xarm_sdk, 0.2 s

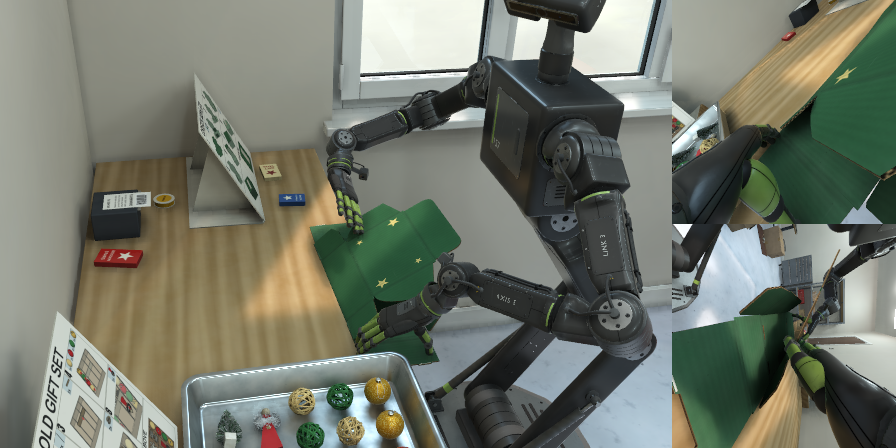R 435 -202 854, 58 37 -72, -42 90 12, 30, tips 55 104 74, 25 145 96, 4 153 102, -18 145 97, -40 123 85. L 377 219 809, 1 -5 -100, -96 27 -2, 96, tips 13 22 117, 21 -115 119, 5 -113 121, -13 -116 116, -28 -113 96. Base. Camera 737 1356 1791, -17 -84 -51, -98 19 2
right.set_servo_cartesian([434.9, -202.1, 854.4, 170.3, 43.1, -161.4])
right.set_gripper_position(266)
right.move_thumb(55.0, 103.8, 73.8)
right.move_index(24.7, 144.8, 95.6)
right.move_middle(4.1, 152.9, 101.5)
right.move_ring(-17.6, 145.3, 97.0)
right.move_little(-39.7, 123.2, 84.9)
left.set_servo_cartesian([376.7, 219.2, 808.8, -179.0, -2.5, -105.6])
left.set_gripper_position(850)
left.move_thumb(12.8, 22.0, 117.3)
left.move_index(21.1, -115.2, 118.5)
left.move_middle(4.9, -113.4, 120.5)
left.move_ring(-12.6, -115.5, 116.2)
left.move_little(-28.2, -113.0, 95.8)
base.move(0.0, 0.0, 0.0)

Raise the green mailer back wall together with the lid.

right.set_servo_cartesian([436.0, -201.4, 854.8, 170.3, 43.1, -161.4])
right.set_gripper_position(253)
right.move_thumb(52.7, 104.5, 73.9)
right.move_index(32.5, 142.7, 97.9)
right.move_middle(4.0, 153.0, 101.5)
right.move_little(-39.7, 123.2, 84.8)
left.set_servo_cartesian([370.0, 223.1, 790.3, -180.3, -2.9, -104.1])
left.move_thumb(19.2, 8.1, 122.4)
left.move_index(21.5, -114.9, 119.0)
left.move_middle(1.4, -90.3, 124.4)
left.move_ring(-12.6, -115.1, 116.1)
base.move(-0.1, 0.1, 0.0)
